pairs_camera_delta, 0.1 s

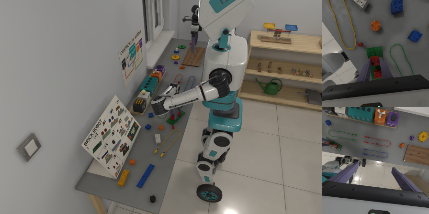R 251 -462 1700, 3 74 67, 27 -65 71, 128. L 90 69 1613, 3 74 67, -78 -40 47, 31. Base. Camera 1897, -3 -74 -67

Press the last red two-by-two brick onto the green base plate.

L: position x=-2 y=+3 z=+3 rotation rx=-0.5 ry=+0.3 rz=+0.4 grip=-10 | base forward=+0 left=+0 turn_left=+0.0
